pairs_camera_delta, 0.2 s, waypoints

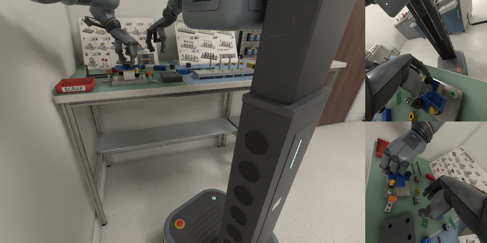R -119 -337 859, -1 88 47, -92 -20 34, 36, tips 17 20 124, 26 73 125, 6 73 125, -13 40 66. L -232 -250 787, -1 88 47, -94 -16 29, 10, tips 16 -29 123, 25 -67 125, 6 -45 63, -14 -43 56. Base. Camera 1104, 1 -88 -48

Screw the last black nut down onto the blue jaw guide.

R: position x=+0 y=+0 z=-1 rotation rx=+0.1 ry=+0.0 rz=+0.0 grip=+1 thumb thumb_x=+0 thumb_y=+0 thumb_z=+0 index index_x=+0 index_y=+0 index_z=+0 middle middle_x=+0 middle_y=+0 middle_z=+0 ring ring_x=+0 ring_y=+0 ring_z=+0 | L: position x=-2 y=+1 z=-1 rotation rx=+0.3 ry=-23.7 rz=-12.9 grip=+2 thumb thumb_x=+0 thumb_y=+1 thumb_z=+0 index index_x=+0 index_y=-1 index_z=+0 middle middle_x=+0 middle_y=+1 middle_z=+1 ring ring_x=+0 ring_y=+0 ring_z=+0 | base forward=+0 left=+0 turn_left=+0.0
